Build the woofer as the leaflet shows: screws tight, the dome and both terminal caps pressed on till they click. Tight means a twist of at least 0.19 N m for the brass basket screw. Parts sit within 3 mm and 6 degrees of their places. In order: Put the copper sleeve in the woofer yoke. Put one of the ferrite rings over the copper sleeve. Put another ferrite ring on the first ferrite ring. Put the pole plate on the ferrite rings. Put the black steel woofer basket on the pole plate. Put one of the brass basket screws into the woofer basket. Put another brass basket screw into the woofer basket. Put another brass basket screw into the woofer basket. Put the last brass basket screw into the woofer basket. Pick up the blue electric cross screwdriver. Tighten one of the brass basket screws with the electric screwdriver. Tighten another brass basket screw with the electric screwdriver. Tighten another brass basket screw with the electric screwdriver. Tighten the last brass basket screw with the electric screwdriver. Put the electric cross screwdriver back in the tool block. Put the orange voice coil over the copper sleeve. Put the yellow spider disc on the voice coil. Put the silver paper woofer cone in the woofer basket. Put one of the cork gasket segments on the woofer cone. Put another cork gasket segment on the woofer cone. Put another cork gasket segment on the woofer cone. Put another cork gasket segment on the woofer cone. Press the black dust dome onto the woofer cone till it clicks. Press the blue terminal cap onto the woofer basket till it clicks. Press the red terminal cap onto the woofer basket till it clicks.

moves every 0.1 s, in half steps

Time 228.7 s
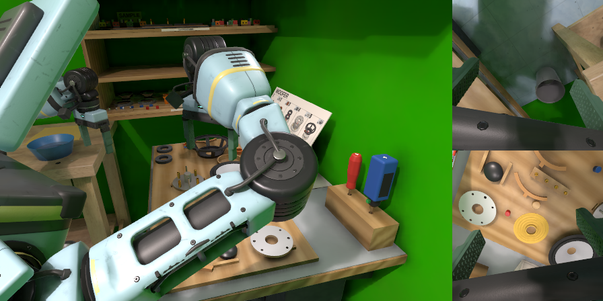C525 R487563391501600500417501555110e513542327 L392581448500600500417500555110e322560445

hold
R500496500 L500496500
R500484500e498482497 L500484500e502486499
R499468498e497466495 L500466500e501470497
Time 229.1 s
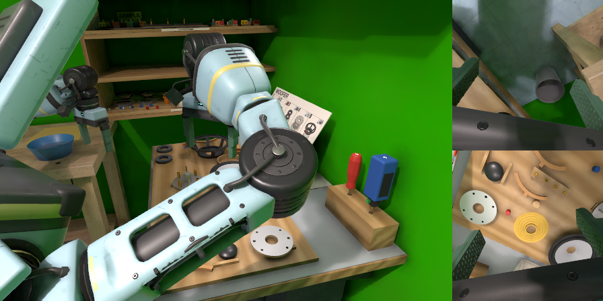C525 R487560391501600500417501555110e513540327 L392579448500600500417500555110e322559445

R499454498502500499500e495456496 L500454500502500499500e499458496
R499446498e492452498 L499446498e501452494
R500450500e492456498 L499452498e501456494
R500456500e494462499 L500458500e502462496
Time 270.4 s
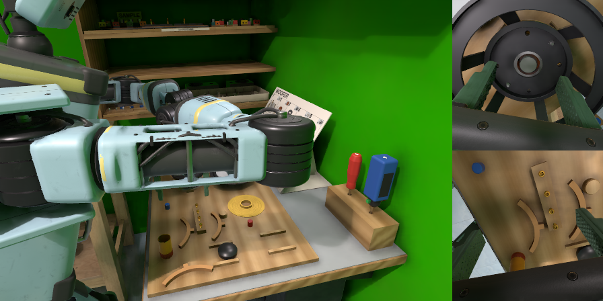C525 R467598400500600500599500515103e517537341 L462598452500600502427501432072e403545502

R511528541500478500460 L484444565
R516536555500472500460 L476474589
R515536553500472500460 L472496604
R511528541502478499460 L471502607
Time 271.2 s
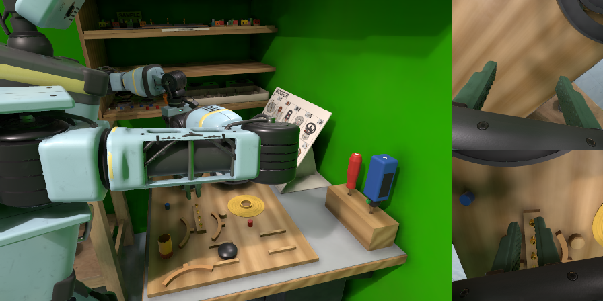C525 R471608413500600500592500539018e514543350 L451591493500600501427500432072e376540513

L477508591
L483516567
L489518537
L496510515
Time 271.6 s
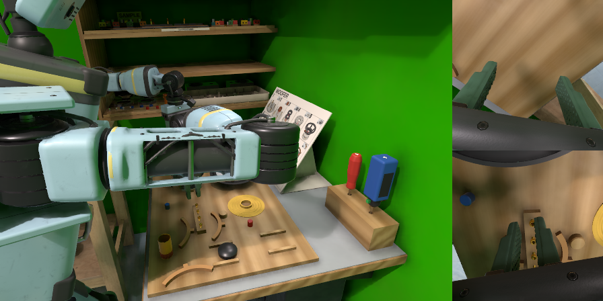C525 R471608413500600500592500539018e514542350 L447594508500600500427500432072e369540514

hold
hold
hold
hold
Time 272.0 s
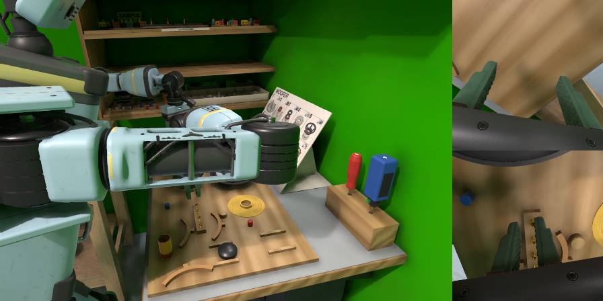C525 R471608413500600500592500539018e514542350 L447595508500600500427500432072e369540514

R504514499
R509526499
R509528499
R504522499
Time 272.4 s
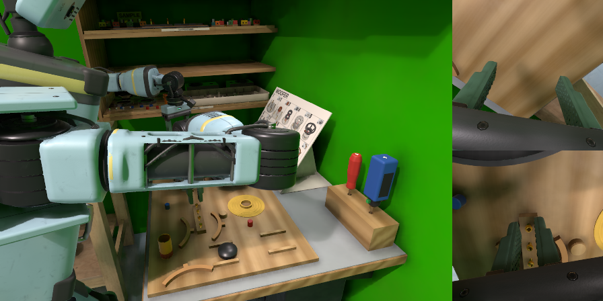C525 R472613413500600500592500539018e514545349 L447595508500600500427500432072e369540514

R500514500
R500506500
R500502500
R500502500500500500482
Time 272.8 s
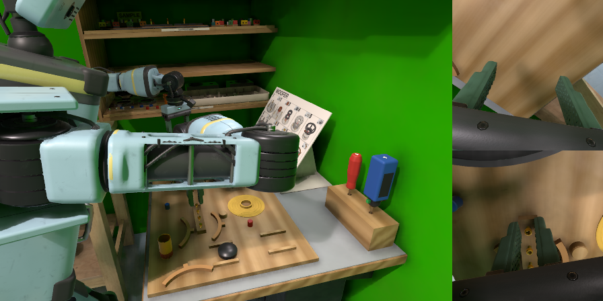C525 R472614413500600500592500539017e514546349 L447595508500600500427500432072e369540514

hold
hold
hold
hold
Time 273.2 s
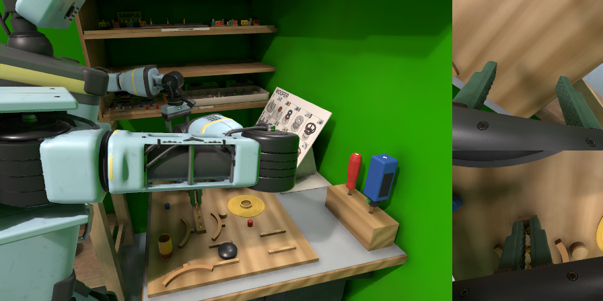C525 R472614413500600500592500539008e514546349 L447595508500600500427500432072e369540514

hold
R499472498
R500444500
R499420503500498500500
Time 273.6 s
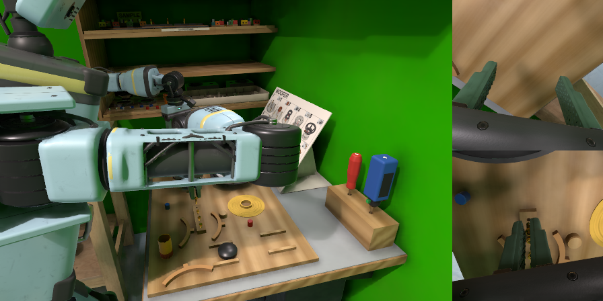C525 R472606413500600500592500539008e515543349 L447594508500600500427500432072e369540514

R498410508500496500500
R497416531500484500500e495448525
R494432555498470501500
R491452579500458500500
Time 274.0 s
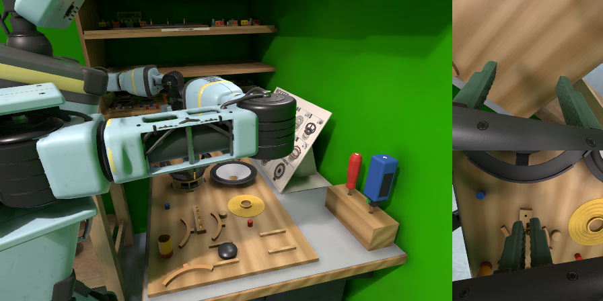C525 R471589421500600500585500553008e513533354 L447594508500600500427500432072e369540514

R492472591500452500500
R491488596500450500500
R491504593502452499500
R493536575503460501500
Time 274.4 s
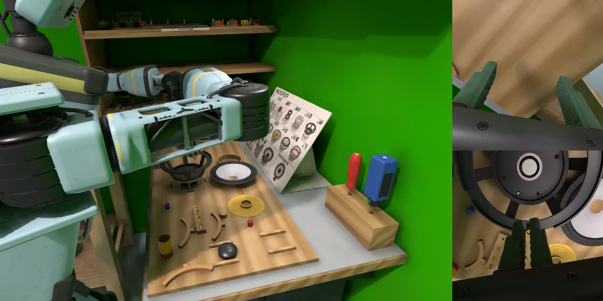C525 R469588441500600499560501580008e506531371 L447595508500600500427500432072e369540514

R496564551503472501500
R500568524502486499500
R500554507
R500530500
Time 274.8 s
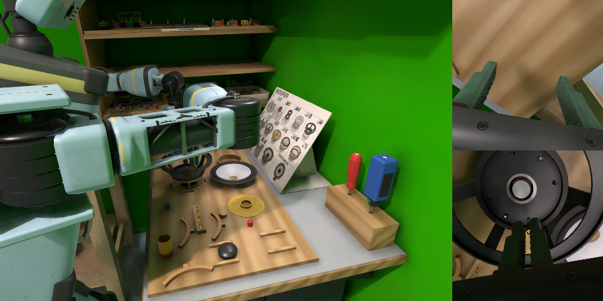C525 R469601446500600500552500585008e502538377 L447595508500600500427500432072e369540514

hold
hold
hold
R501502497502500499500
R501506497503500498500
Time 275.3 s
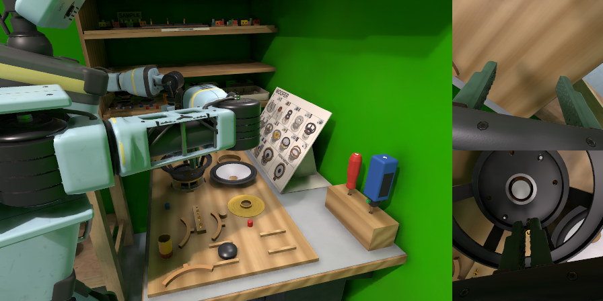C525 R469601446500600500552500585008e502539376 L447595508500600500427500432072e369540514

R502514499
R500524500
R500524500
R500520500
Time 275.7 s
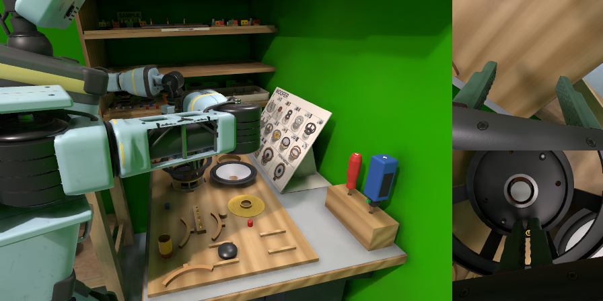C525 R469605446501600501552499585008e502541376 L447595508500600500427500432072e369540514

R500516500
R500514500
R500510500
hold
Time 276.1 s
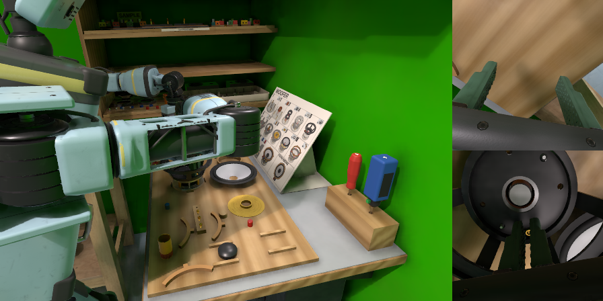C525 R469608446501600501552498585008e502543376 L447595508500600500427500432072e369540514

hold
R500502500500500500515
R500502500500500500504
hold
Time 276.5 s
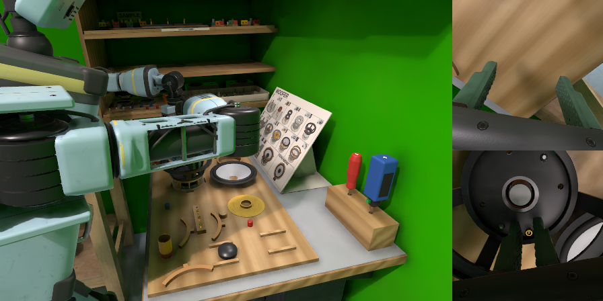C525 R469608446501600501552498585011e502543376 L447595508500600500427500432072e369540514

R500500500
R500484500
R500456500
R502434489500504500500
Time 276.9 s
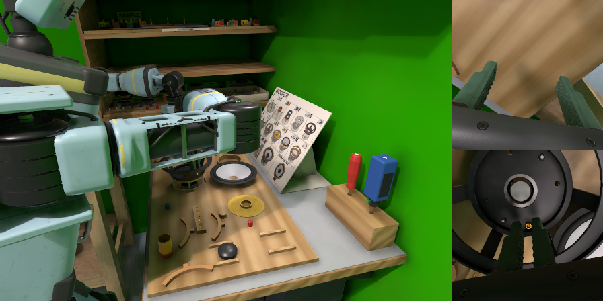C525 R469602446501600501553498585012e502541376 L447595508500600500427500432072e369540514

R505426468500512500500
R508440441500520500507
R513466416498528501500e540474431
R515488402498534501500
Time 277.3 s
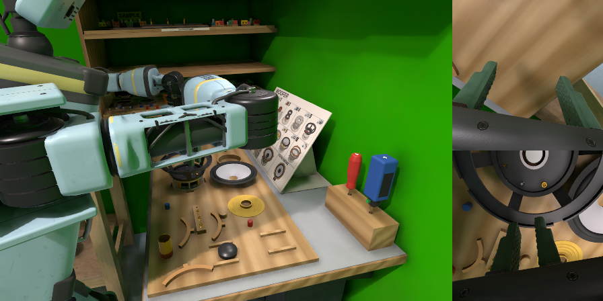C525 R471591431501600501566498575019e508533366 L447595508500600500427500432072e369540514

R515500398498536501500
R515508398498536501500
R513518399497536502500
R512536412497532502500
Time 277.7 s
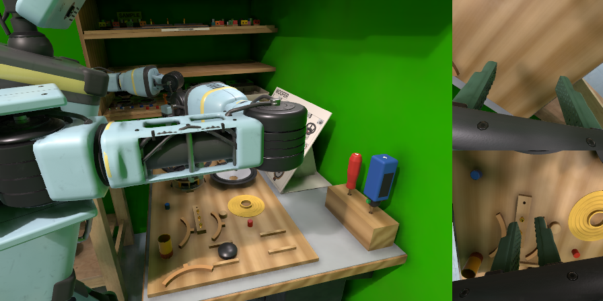C525 R474594410501600501584499555019e516534347 L447594508500600500427500432072e369540514

R509560436498524501500
R504572461498514501500
R502566482
R501544497
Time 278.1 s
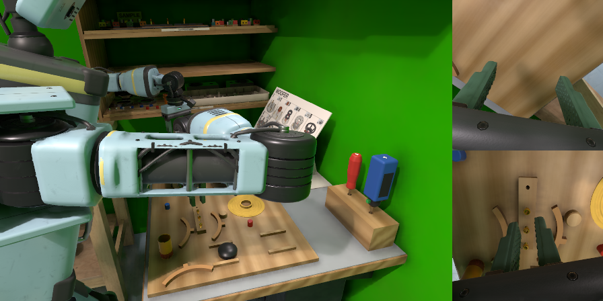C525 R475607402500600500588500547019e517542338 L447595508500600500427500432072e369540514

R500520500e499504503
R500504500
hold
hold
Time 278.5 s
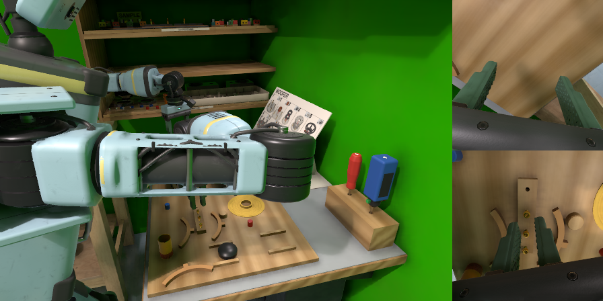C525 R475609402500600500588500547019e517542338 L447594508500600500427500432072e369541514

R500518500
R500532500
R500528500
R500514500
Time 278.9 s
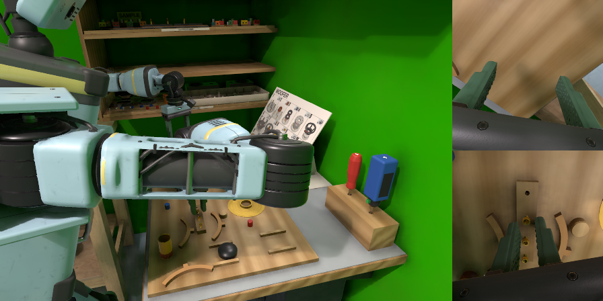C525 R475614402500600500588500547019e516545338 L447595508500600500427500432072e369541514

hold
hold
R501500502500502500482
hold
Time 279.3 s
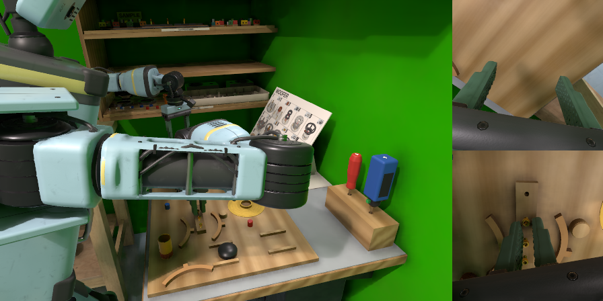C525 R475614402500600500589500546008e516546338 L447595508500600500427500432072e369540514

R498500501500500500500
hold
hold
hold
R500472500
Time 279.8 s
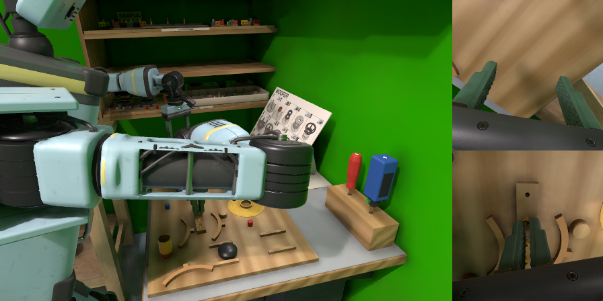C525 R475614403500600500588500547007e516546339 L447595508500600500427500432072e369541514

R500442500
R500418500
R498406501
R492406517500494500500e500442517
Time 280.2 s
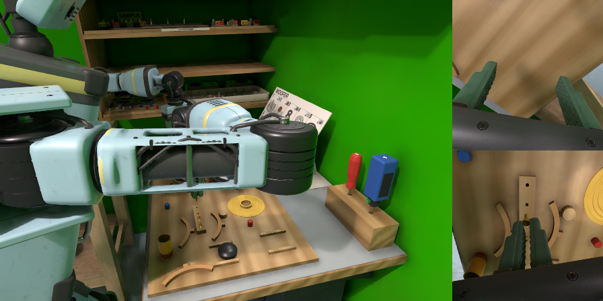C525 R475598403500600500589500547007e517537338 L447594508500600500427500432072e369540514

R484418537500488500500
R474446564498482501500
R467476583498476501500
R464498593500474500500
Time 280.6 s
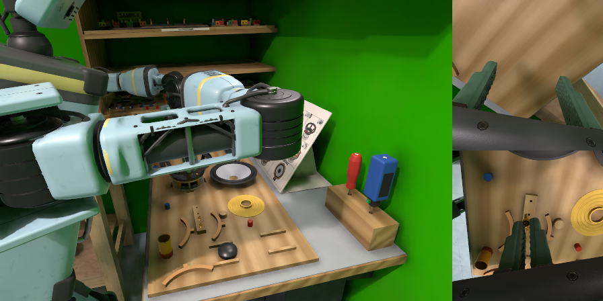C525 R470585415500600499582501558007e514530352 L447595508500600500427500432072e369540514

R462508594502474499500
R461514592502474499500
R461514592503474501500
R461516592503474501500
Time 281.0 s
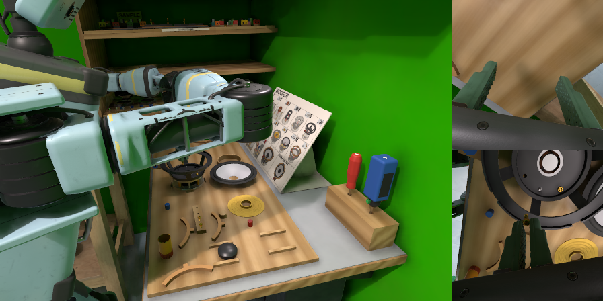C525 R462588436500600499569501573007e505532372 L447595508500600500427500432072e369540514

R463522591502474499500
R467534586502476499500
R472546575502478499500
R484554545
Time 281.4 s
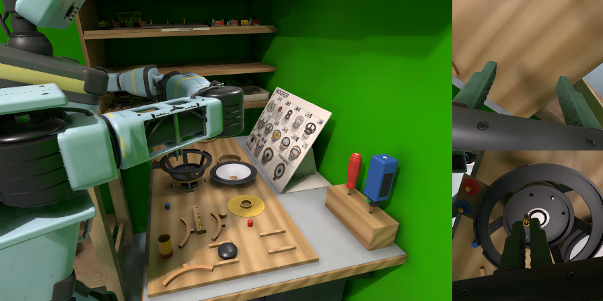C525 R454594454500600499554501584007e493536387 L447595508500600500427500432072e369540514

R496550515503496501500
R501532502
R503512498500500500500
hold
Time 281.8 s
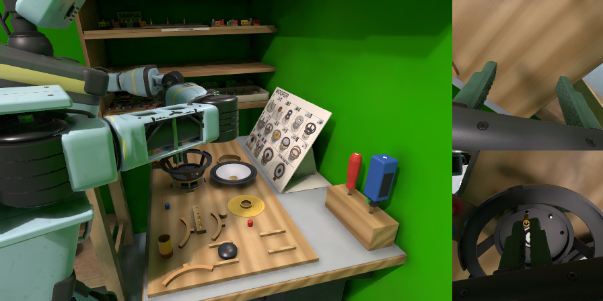C525 R453601456500600500553500585007e491540389 L447594508500600500427500432072e369540514

hold
R502502499
R502504499501500497500
R502514499
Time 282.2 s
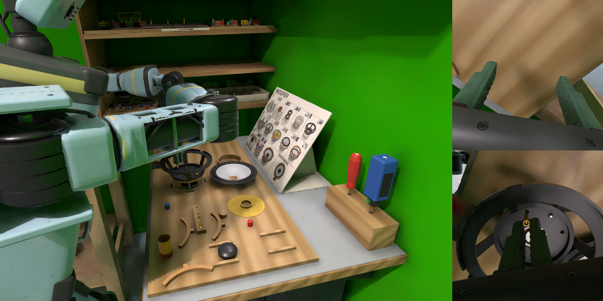C525 R454602456501600500553500585007e491540389 L447595508500600500427500432072e369540514

R500522500
R500522500
R501518502
R501516502
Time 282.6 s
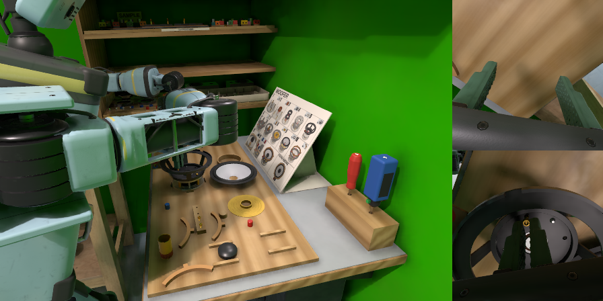C525 R454606456501600500553499585007e491542389 L447595508500600500427500432072e369540514

R500514500
R500514500
hold
hold
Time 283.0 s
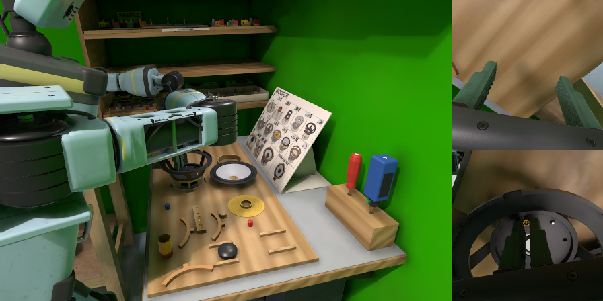C525 R454606456501600501553499585007e491542389 L447595508500600500427500432072e369540514

hold
R502500499
R502476499
R500462500
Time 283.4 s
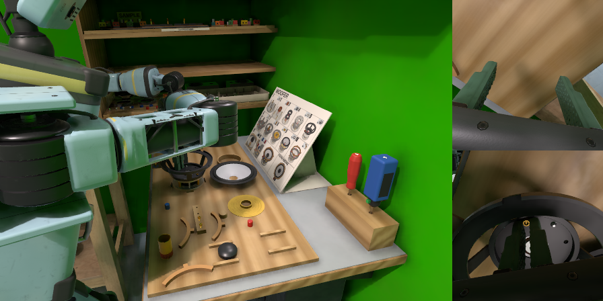C525 R454606455501600499553500585007e491542389 L448595509500600500427500432072e369540514

R496460501
R495470503
R500494500
hold
